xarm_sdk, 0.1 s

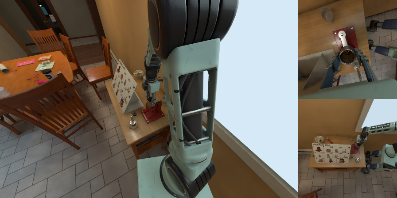R 448 51 177, 0 0 -100, -94 -35 0, 53. Base. Head -8 48. Camera -2 124 699, 66 -9 -74, -13 -99 0
arm.set_servo_cartesian([448.3, 51.2, 177.4, -180.0, 0.2, -69.7])
arm.set_gripper_position(326)
base.move(0.0, 0.0, 0.0)
head.move(-7.7, 47.9)

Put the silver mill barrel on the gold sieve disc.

arm.set_servo_cartesian([448.2, 50.2, 172.4, -179.9, 0.1, -69.7])
arm.set_gripper_position(268)
